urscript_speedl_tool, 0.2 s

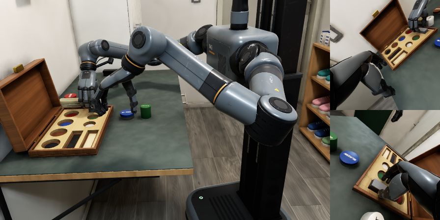R -314 444 1070, 0 100 0, -3 0 -100, 29, tips 17 25 124, 26 70 125, 6 71 125, -14 65 121. L -151 333 759, 0 100 0, 99 0 -14, 72, tips 17 -2 124, 28 -91 125, 6 -91 125, -17 -91 121. Base. Camera 1296, -2 41 91, 100 4 0

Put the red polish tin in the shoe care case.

speedl(in_tool([0.000, 0.000, -0.080, 0.00, 0.00, 0.00]), a=5) # right
rq_move(176) # right
set_thumb([0.000, 0.000, 0.000]) # right
set_index([0.000, 0.000, 0.000]) # right
set_middle([0.000, 0.000, 0.000]) # right
set_ring([-0.003, 0.016, 0.000]) # right
speedl(in_tool([0.000, 0.000, 0.000, 0.00, 0.00, 0.00]), a=5) # left
rq_move(64) # left
set_thumb([0.000, 0.000, 0.000]) # left
set_index([0.000, 0.000, 0.000]) # left
set_middle([0.000, 0.000, 0.000]) # left
set_ring([0.000, 0.000, 0.000]) # left
set_base([0.000, 0.000, 0.00])
